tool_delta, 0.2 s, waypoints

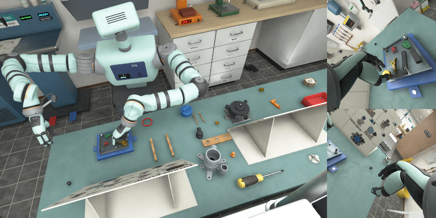R -519 583 402, 0 100 0, 25 0 -97, 35, tips 12 16 105, 18 63 105, 3 63 106. L -239 671 427, -1 100 0, 80 1 60, 23, tips 16 -27 103, 18 -62 105, 3 -62 105. Base. Camera 738, -6 74 67, 100 8 0

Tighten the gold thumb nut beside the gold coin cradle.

R499502501500500500499t500500500i500500500m500500500 L498500506499500485527t492526500i499498500m501498500 B500500500
